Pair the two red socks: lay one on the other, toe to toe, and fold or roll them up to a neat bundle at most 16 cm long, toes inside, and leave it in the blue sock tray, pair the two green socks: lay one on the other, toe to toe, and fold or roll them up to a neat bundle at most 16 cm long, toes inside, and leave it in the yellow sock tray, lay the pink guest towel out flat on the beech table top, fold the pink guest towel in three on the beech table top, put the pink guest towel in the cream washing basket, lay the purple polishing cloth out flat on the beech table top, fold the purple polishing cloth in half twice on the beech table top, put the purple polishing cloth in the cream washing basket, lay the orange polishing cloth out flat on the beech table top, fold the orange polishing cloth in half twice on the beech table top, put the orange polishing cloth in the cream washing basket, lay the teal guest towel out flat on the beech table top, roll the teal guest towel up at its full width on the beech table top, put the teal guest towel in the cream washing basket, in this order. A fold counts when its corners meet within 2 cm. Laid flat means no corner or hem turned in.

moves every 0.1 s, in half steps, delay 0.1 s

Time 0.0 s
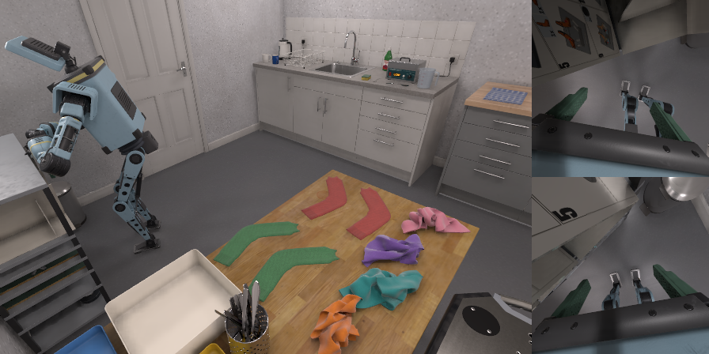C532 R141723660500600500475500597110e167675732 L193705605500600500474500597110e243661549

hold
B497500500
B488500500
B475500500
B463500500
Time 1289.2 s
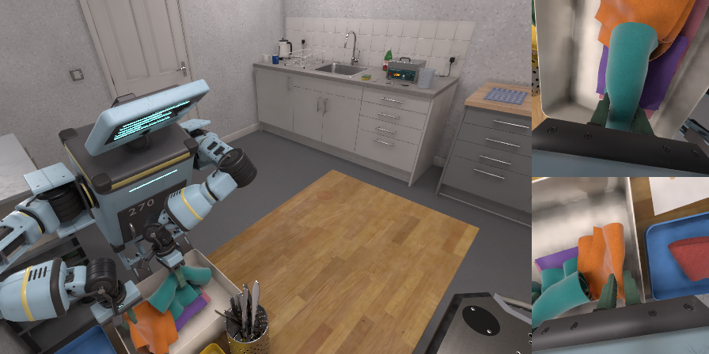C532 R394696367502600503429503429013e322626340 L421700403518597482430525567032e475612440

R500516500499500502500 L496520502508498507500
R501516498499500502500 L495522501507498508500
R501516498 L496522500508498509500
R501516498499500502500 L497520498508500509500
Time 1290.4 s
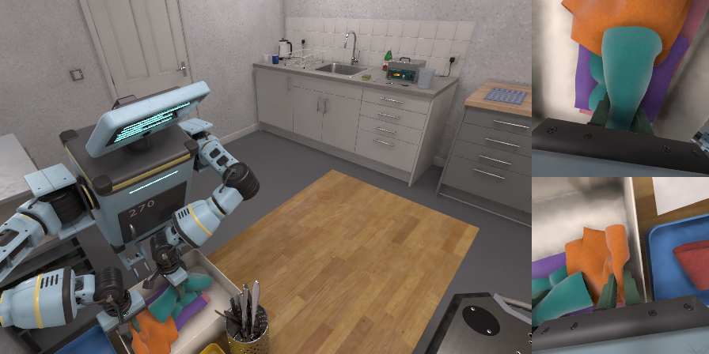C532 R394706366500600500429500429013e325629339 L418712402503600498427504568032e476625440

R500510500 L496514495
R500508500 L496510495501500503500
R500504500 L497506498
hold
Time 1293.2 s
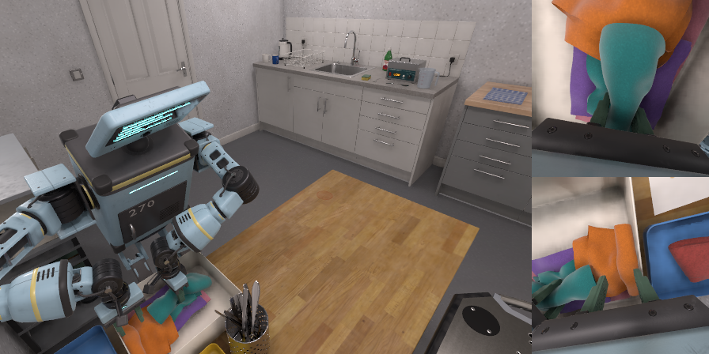C532 R394698368500600499429499429046e325627339 L417715401500600500427500568032e476627440

R507456500
R507462500e503478499
R505476499
R503492499500500500505
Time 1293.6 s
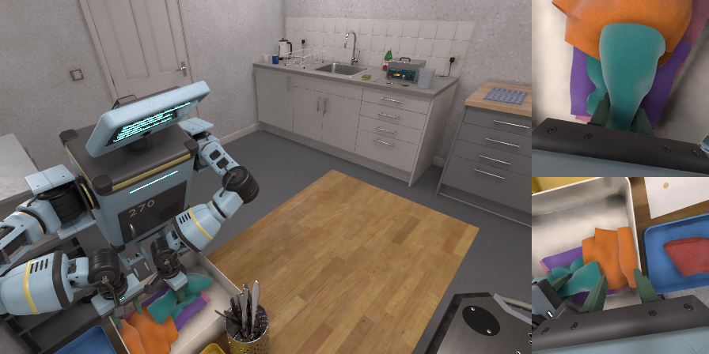C532 R396689368500600499429499429046e325623339 L417715401500600500427500568032e476627440

hold
R500500500500500500497
hold
hold
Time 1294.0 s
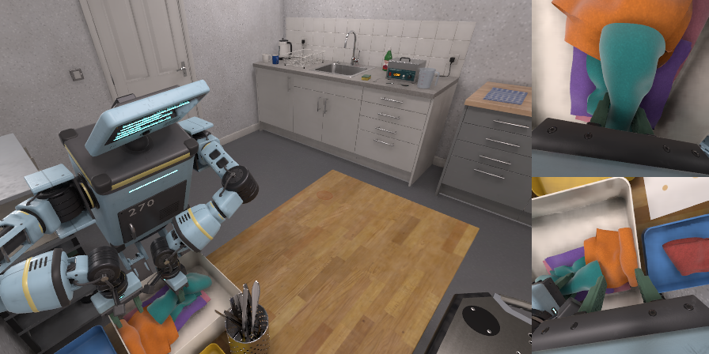C532 R396688367500600499429499429050e325622339 L417715401500600500427500568032e475627440

hold
hold
hold
R501502498
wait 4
R501500503502492497500
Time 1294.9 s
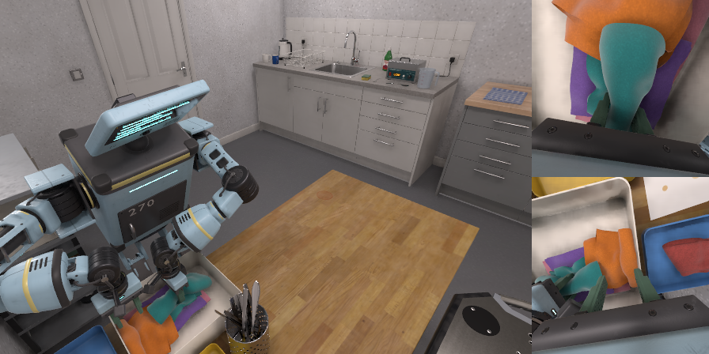C532 R396688367500600499429499429048e325622339 L417715401500600500427500568032e475627440

R500502504502482492500
R500502504502478492500
R500502504502478492500
R501502503502480492500
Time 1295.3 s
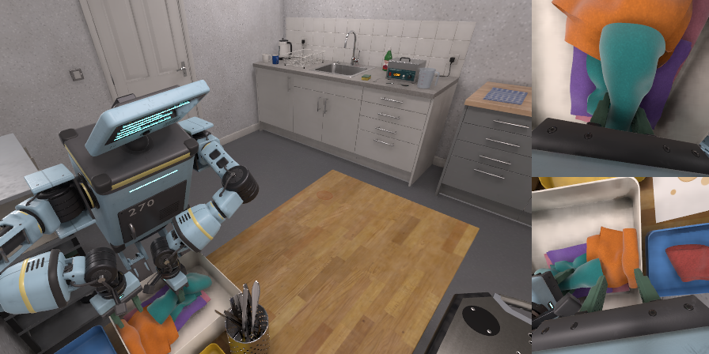C532 R396688368504600501437503422048e323623339 L417715401500600500427500568032e475627440

R499502502502480492500
R499502502502478492500
R500502504502478492500
R500502504502480492500
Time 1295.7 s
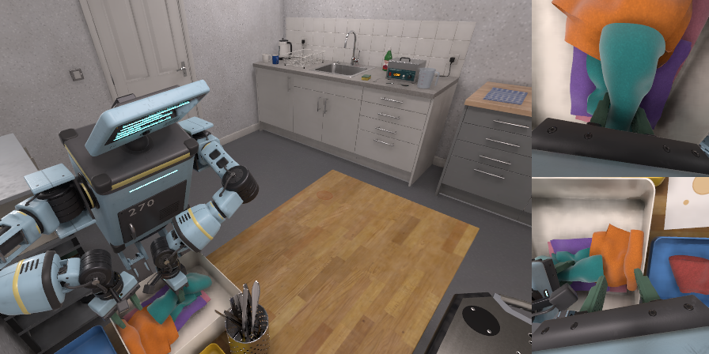C532 R396689369509600504451508413048e319624340 L417715401500600500427500568032e475627440

R501500503502480492500
R501500503504478493500
R500502504504478493500
R500502504502480492500
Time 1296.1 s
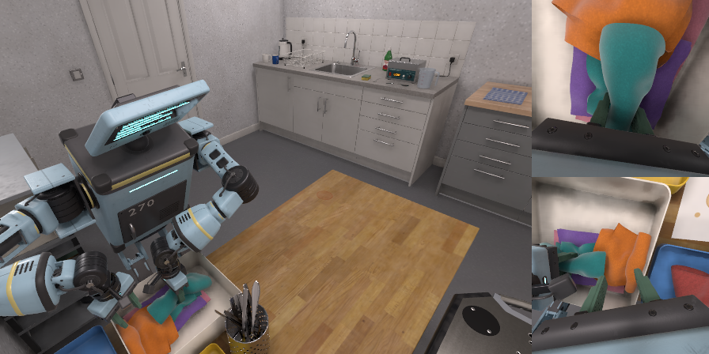C532 R396689369514599508465512407048e316624341 L417715401500600500427500568032e475627440

R500502504502480492500
R500500504502480492500
R498500503502478492500
R498502503502478492500
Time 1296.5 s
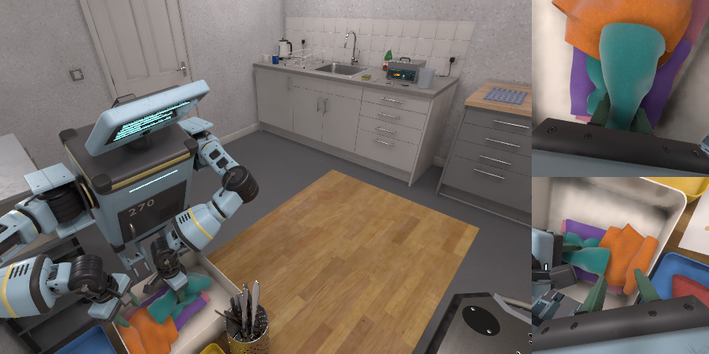C532 R396689370518598512481515403048e313625342 L417715401500600500427500568032e475627440

R498502503502480492500
R500500504502480492500
R500500504502478492500
R500500504502480492500
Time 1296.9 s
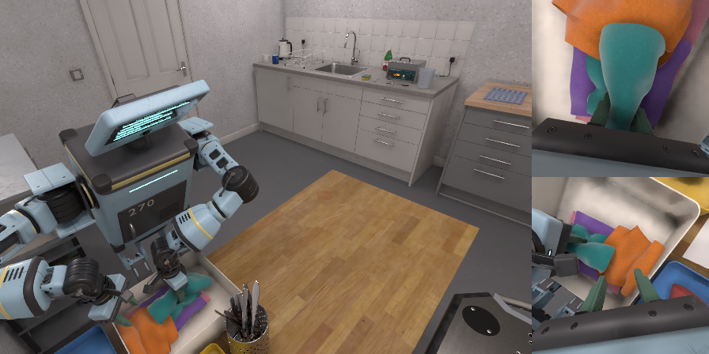C532 R396689371522596517498518402048e310626343 L417715401500600500427500568032e475627440

R500500504502480492500
R498500503504478493500
R500502504502478492500
R501506505502478485500
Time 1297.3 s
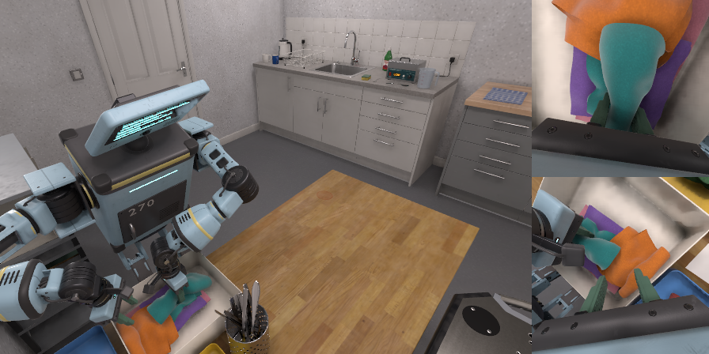C532 R395689372524595522514519403048e308626344 L417715401500600500427500568032e475627440

R503510506502478480500
R505512507504478477500
R505514507504478477500
R505514507502478476500
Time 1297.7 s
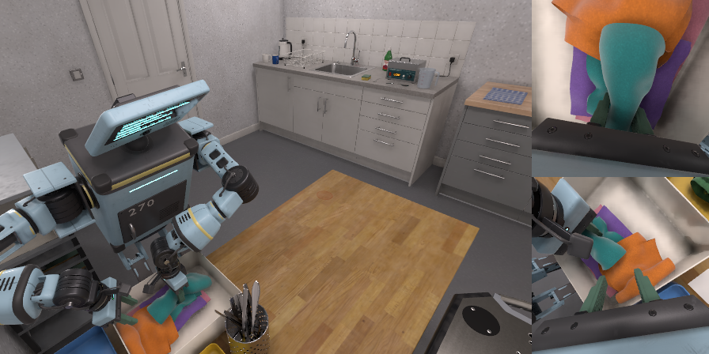C532 R396691373532590529533518407048e304628346 L417715401500600500427500568032e475627440

R504512509502476476500
R502510508502478476500
R502510508502478476500
R502512508502476476500
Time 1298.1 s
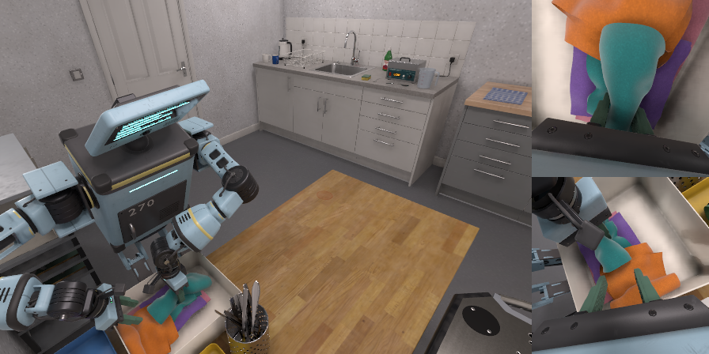C532 R397694375542583536551512415048e300629348 L417715401500600500427500568032e475627440

R503512506502476476500
R505510507504478477500
R503510506504478477500
R501506505502486485500
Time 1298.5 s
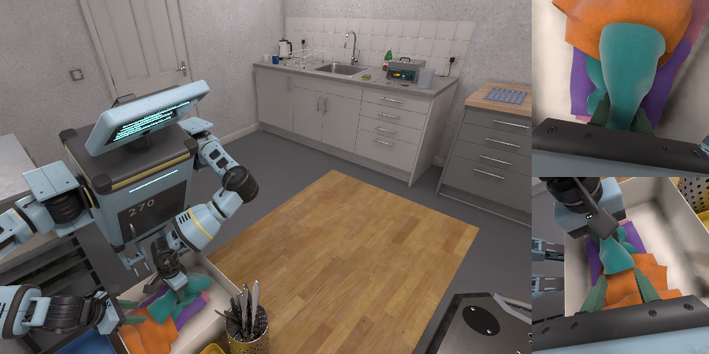C532 R397697377549574546566504425048e299631349 L417715401500600500427500568032e475627440

hold
hold
R500500500
R500500500499500502500 L500500500500500500516
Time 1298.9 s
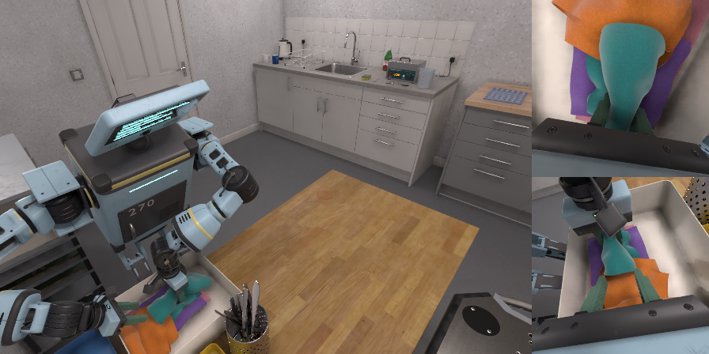C532 R398697377551571550570500429048e298631350 L417715401500600500427500568032e475627440

R500496500497506510500
R501492498494512518500e511488493 L501498498500500500527
R502488497492514521500 L501494498
R503488495491516523500 L500492500500500500522
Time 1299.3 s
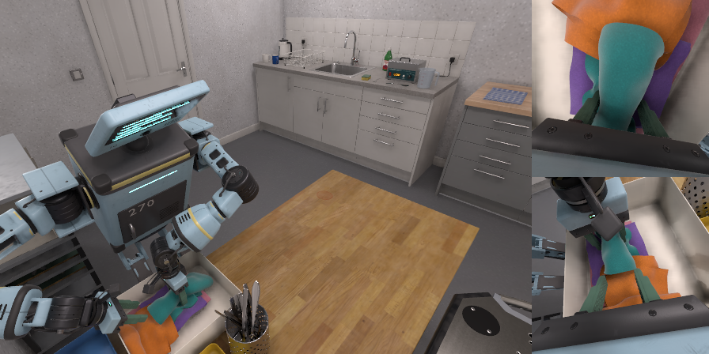C532 R398696377547576545566503425048e299630349 L417714401500600500427500568066e475627440

R503488495491518523500 L500490500
R502488497491516523500 L502490501500500500516
R502488497493516524500 L502484501
R501490498494516522500 L502480501500500500504
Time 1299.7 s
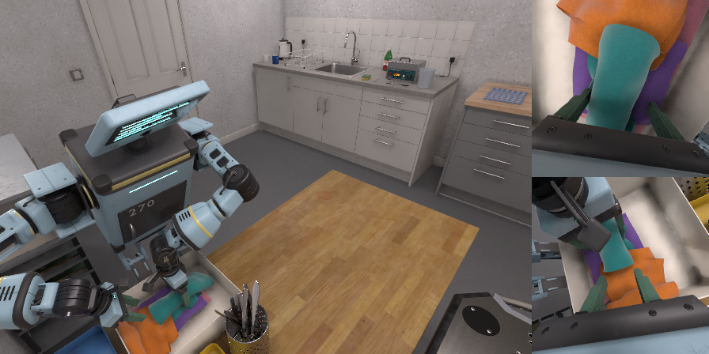C532 R398693376538586535555509417048e303628347 L418712401500600500427500568096e476626440

R502490497492516521500 L502470501
R502488497492516521500 L501464503
R505492496494518518500 L501464503
R508498493497520512503 L501470503
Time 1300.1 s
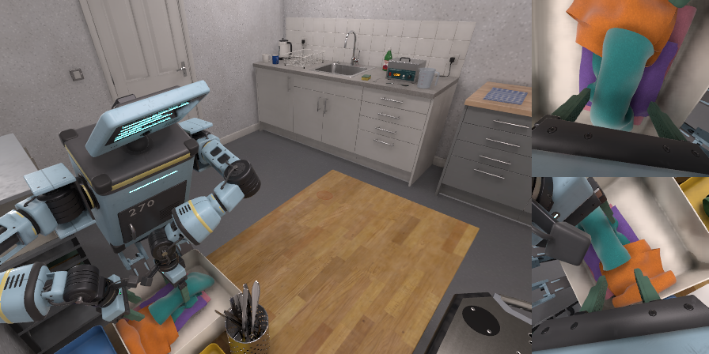C532 R399691376528592526543512411048e309627344 L418706401500600499427501568100e477623441

R509502492498522511500 L503470502
R510504490499522509500 L505472503e504476505
R510504490499522509496 L504480505
R510502490499522509500 L504490505
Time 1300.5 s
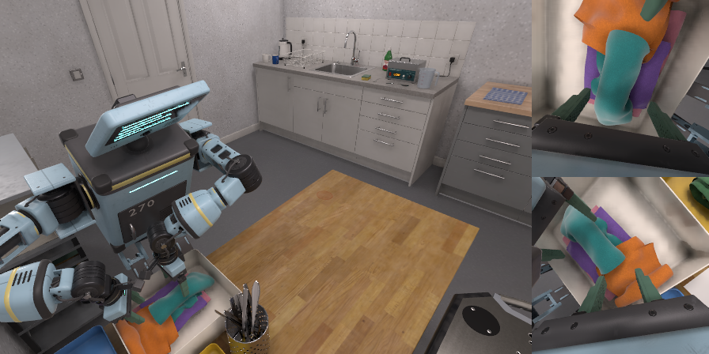C532 R401691374524595521527514405051e314626342 L419699402500600500427500568100e479618442

R510500490499522509497 L506494506
R511500493497522510497 L506494506
R511502493497524510500e526490492 L508492507
R509502492499524509500 L509492508
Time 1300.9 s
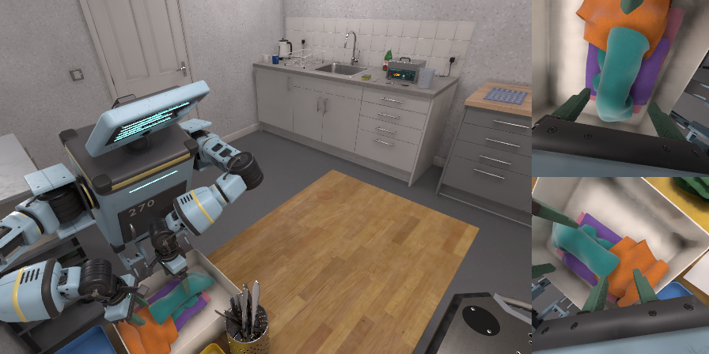C532 R403692372521597516510514401044e319626340 L420698403500600500427500568100e480617443

R508502491499522509500 L509490508
R509500492499522509500 L508490507
R509500492498522508500 L509490508
R509500492498522508503 L510490510
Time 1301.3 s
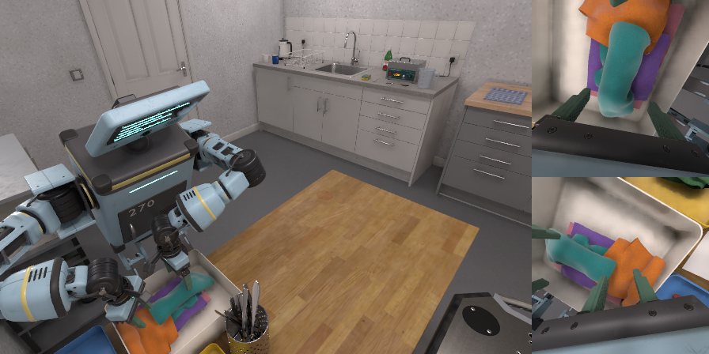C532 R405692370517598512491514401044e324625339 L422696405500600500427500568100e482615445

R509500492498522511500 L510490510
R509500492498522511496 L510492510
R509500492498524508500 L511490509
R508500493498522508496 L509488508
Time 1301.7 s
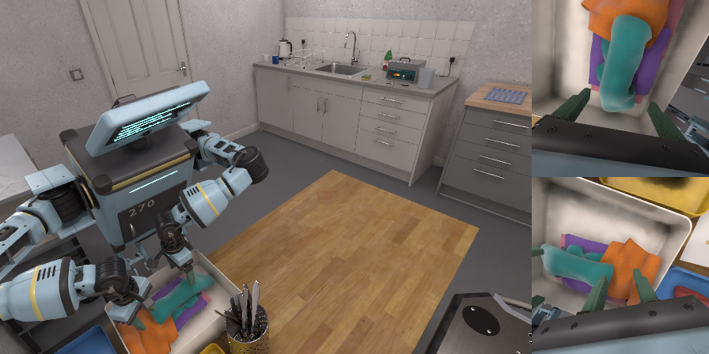C532 R407692368511599508474511404043e329624338 L424694407500600500427500568100e484614447

R508500493499522509500 L509488508
R509502492499522509500 L511488509
R512512491498524508500 L516484512
R515522490497526505500e529500498 L519480515
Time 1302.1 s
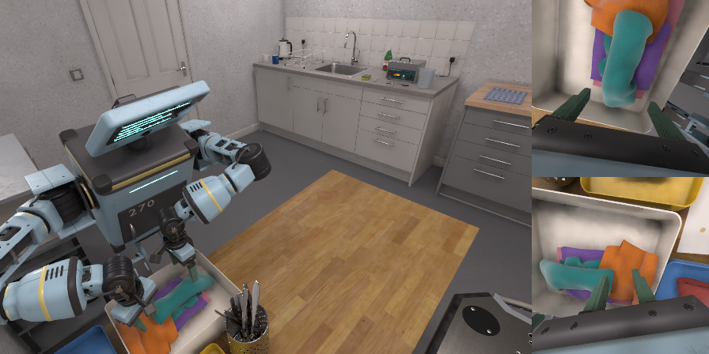C532 R410692367507600506458508410040e334624337 L426691409500600500427500568100e487612449

R518530489497530505500 L520482518
R521532487494532506497 L516484516
R519532490496528507507 L512486511
R517526491497524505500 L508490507e502486508
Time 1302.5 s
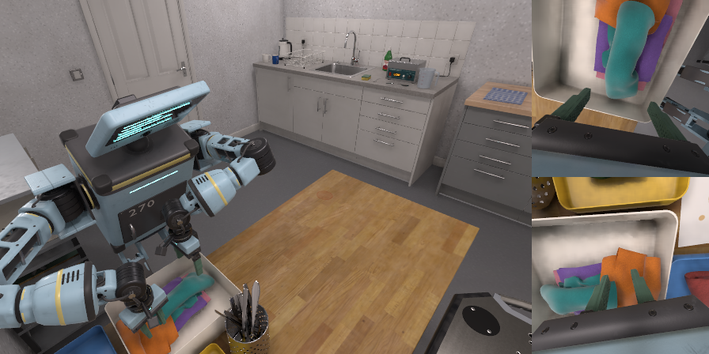C532 R413698365503600502441504420037e341625337 L430687412500600499427500568100e490610453

R513522494496522502500e521510500 L504494505
R514522492496522502500 L503496502e502494504
R512534491497526505500 L502500504
R523528483495532504497 L503492499500500500500
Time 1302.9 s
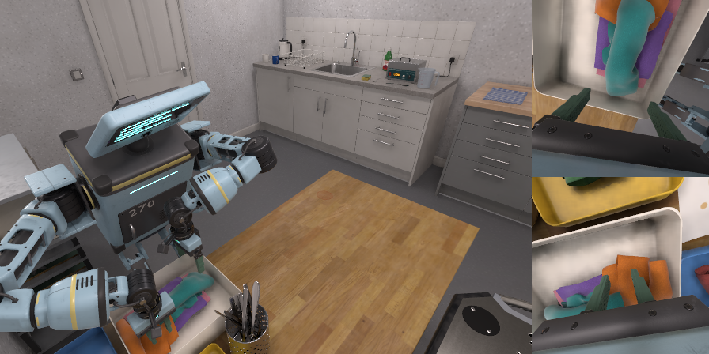C532 R417704363500600500426499433037e346628337 L431686413500600500427500568100e492609455

R518536489497530505507
R517528491497524505500 L500502500
R509514496498514503500
R503504499
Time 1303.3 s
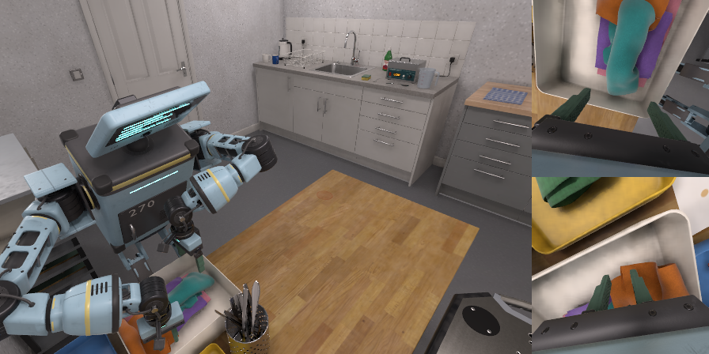C532 R421710360495600498414495449034e353632338 L431686413500600500427500568100e492608455

hold
hold
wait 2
R500510500
R498518499
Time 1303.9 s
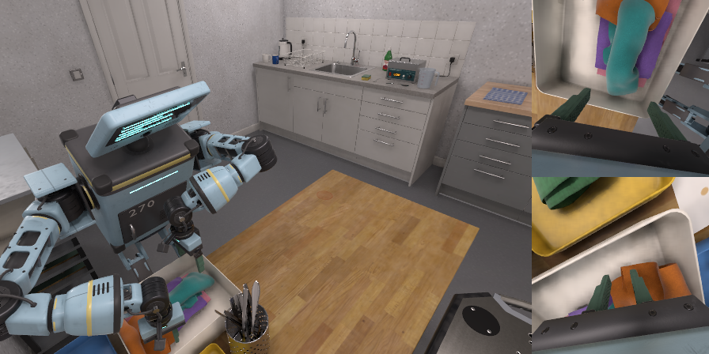C532 R421711360495600498414495450034e353632338 L431686413500600500427500568100e491608455

R497526501
R496526502
R496528502e505508503
R497528501497500501500
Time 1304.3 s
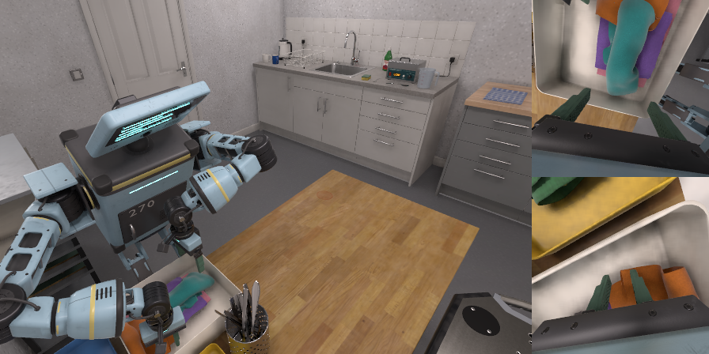C532 R420716360495600498414495450034e354635338 L431686413500600500427500568100e491608455

R497524501
R496520502500500500497
R496510500500500500500
R495504497499500502497
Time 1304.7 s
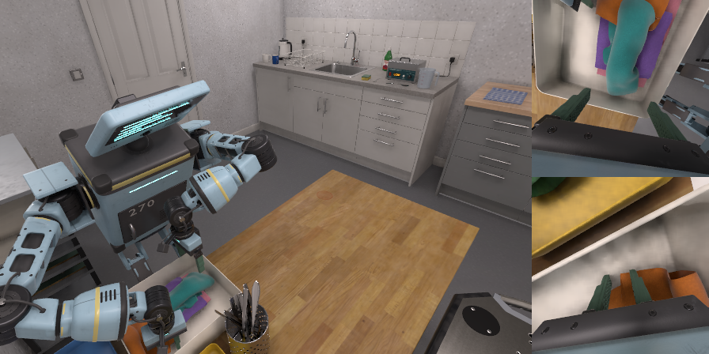C532 R419721361495600497414494450031e355636339 L431686413500600500427500568100e491608455

R495502497498500503497
R495502497498500503497
R493502496498500503497
R493502496498500503500
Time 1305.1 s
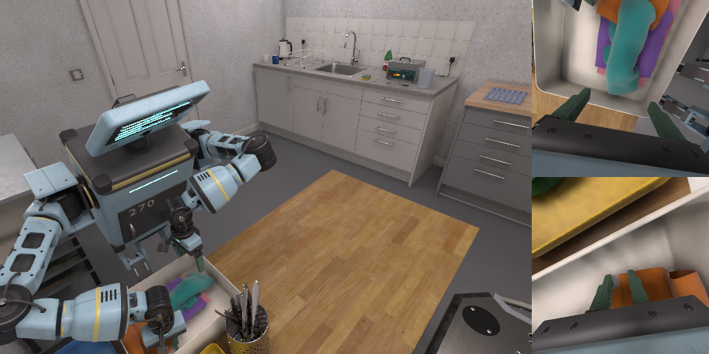C532 R419721360494600496414492450027e355636339 L431686413500600500427500568100e491608455

R493502496498500503497
R493502496498500503500
R493504496498500503497
R491504495
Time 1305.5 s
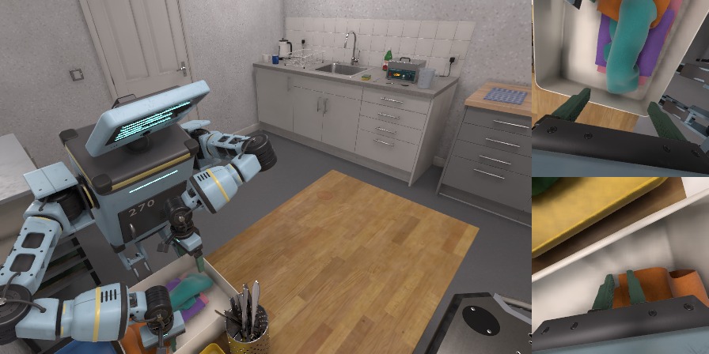C532 R418721360492600495414490450023e355636339 L431686413500600500427500568100e491608455

R491504495499500502497
R492504498
R496504500500500500497
hold
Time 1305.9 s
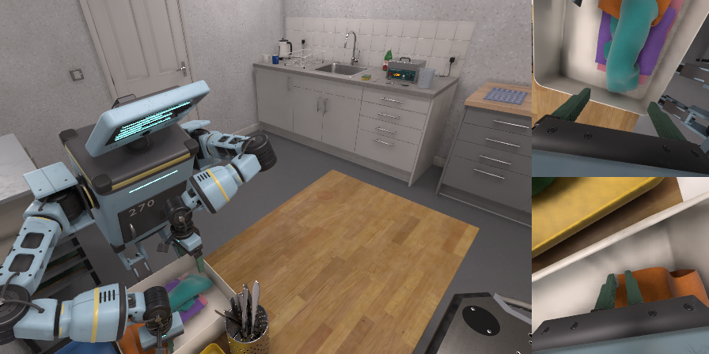C532 R417721359491599494414489450015e354636339 L431686413500600500427500568100e491608455

R498504499502500501497
hold
R498504499499500502497
hold
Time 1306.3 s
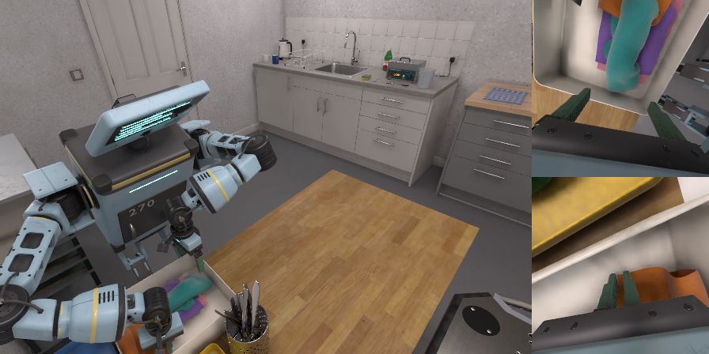C532 R416721359491599495414490450009e354636339 L431686413500600500427500568100e491608455

R497502501500500500497
hold
hold
R500506500
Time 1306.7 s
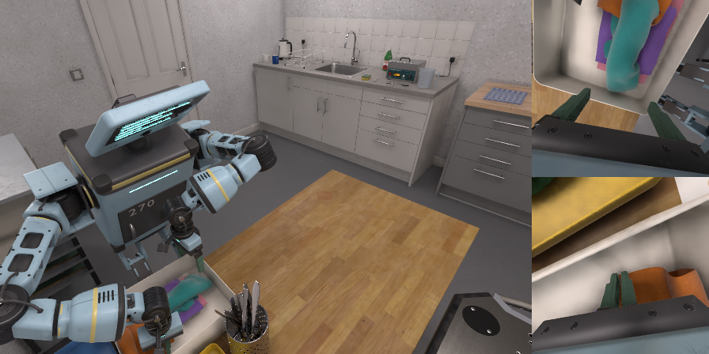C532 R416721359491599495414490450006e354636339 L431686413500600500427500568100e491608455

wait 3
R502506504
R506506506
R509504508
R513504510
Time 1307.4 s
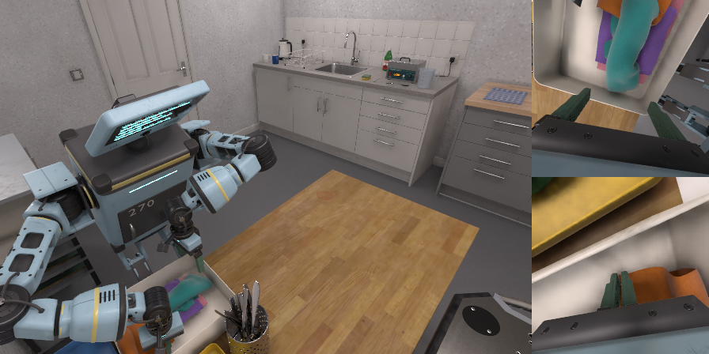C532 R417721359491599495414489450006e355636339 L431686413500600500427500568100e491608455

R514504508
R514504508
R512504507
R510504506
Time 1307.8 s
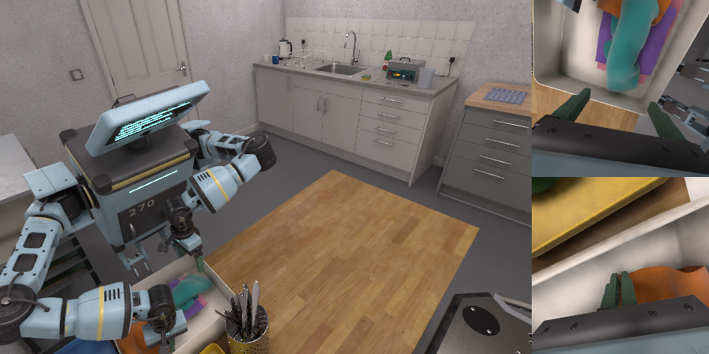C532 R419721361490599495414489450006e357637339 L431686413500600500427500568100e491608455

R507498504
R505492503
R504486505500500500497
R504484505
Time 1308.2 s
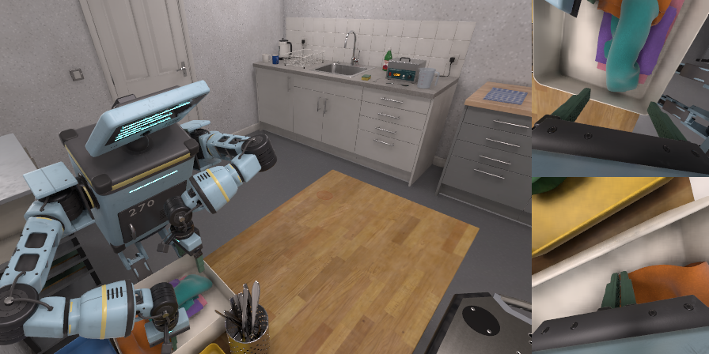C532 R420720362491599495414489450004e358637340 L431686413500600500427500568100e491608455

R506486510e507488500
R507490516
R510490519
R510490519500500500507
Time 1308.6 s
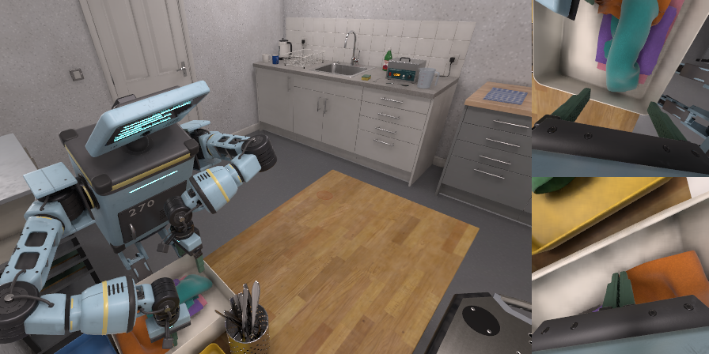C532 R421717363490599495414489450002e360635340 L431686413500600500427500568100e491608455

R507496516
R506500513
R506504513
R507504516
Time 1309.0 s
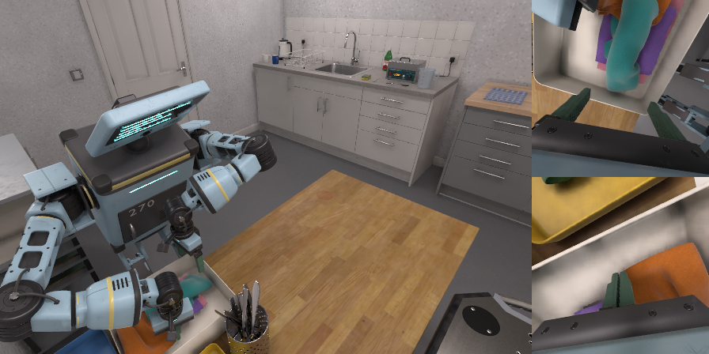C532 R423716367490599495414489450002e362635340 L431686413500600500427500568100e491608455

R505504515
R506502510
hold
R501500503
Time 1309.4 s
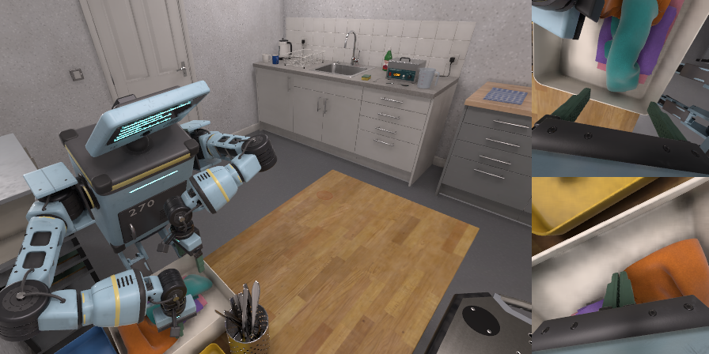C532 R424717370490599495414489450002e364636341 L431686413500600500427500568100e491608455

hold
hold
hold
R498502496
R496502491
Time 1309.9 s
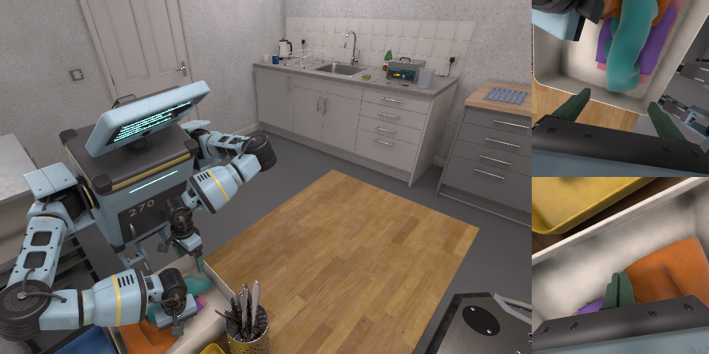C532 R425717371490599495414489450002e365636341 L431686413500600500427500568100e491608455

R495502488
R495502488
R493502489
R491502488
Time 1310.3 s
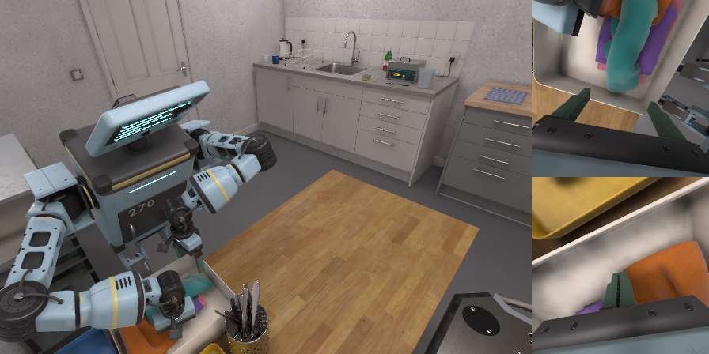C532 R424717368490599495414489450002e363636341 L431686413500600500427500568100e491608455

R493502489
R495502493500500500515
R499502497500500500510
R501500503500500500514
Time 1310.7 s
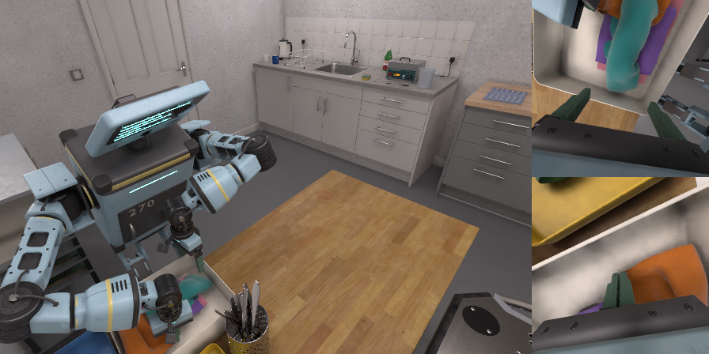C532 R422717366490599495414489450008e361636340 L431686413500600500427500568100e491608455

R504496505
R505490503500500500515
R505482503
R503476502500500500504e501482498
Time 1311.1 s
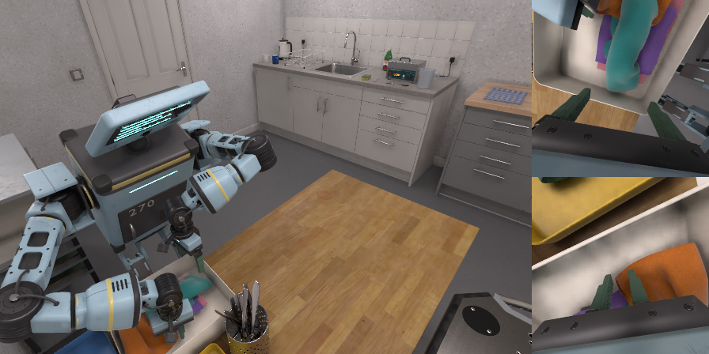C532 R423716367490599495414489450028e361636340 L431686413500600500427500568100e491608455

R502468501
R499460502
R495456501
R491458499
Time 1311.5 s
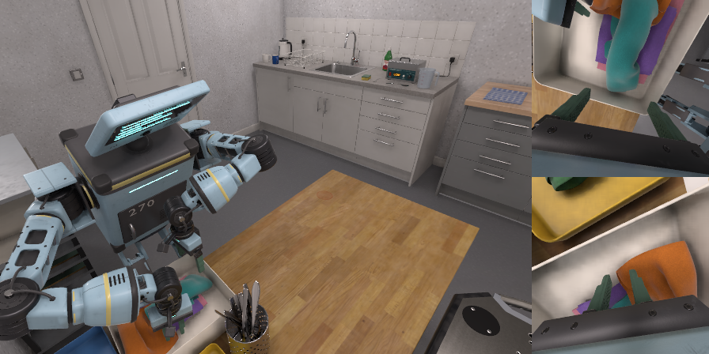C532 R423710367491599495414489450032e361632340 L431686413500600500427500568100e491607455

R493474500
R497490501500500500505
hold
R502500501500500500497
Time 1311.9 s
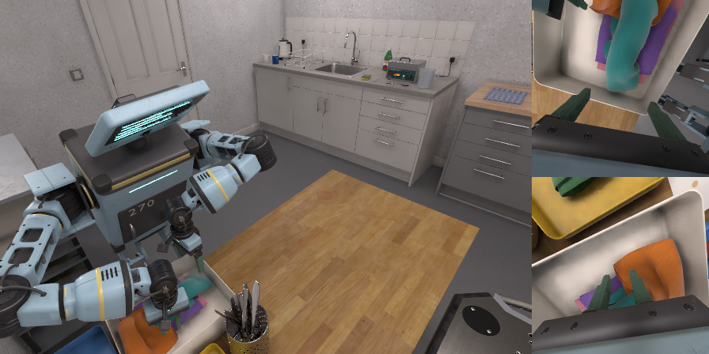C532 R422704367491599495414489450037e359629339 L431686413500600500427500568100e491607455

hold
R500500500
hold
hold
R494494499502492497500
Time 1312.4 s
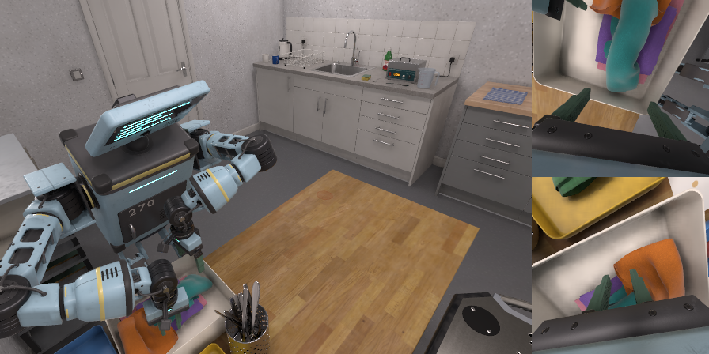C532 R422704367491599495414489450034e359629339 L431686413500600500427500568100e491607455

R487484499504484493504
R479476497506480490500
R476472498509476489505e445482491
R474468497510472487500
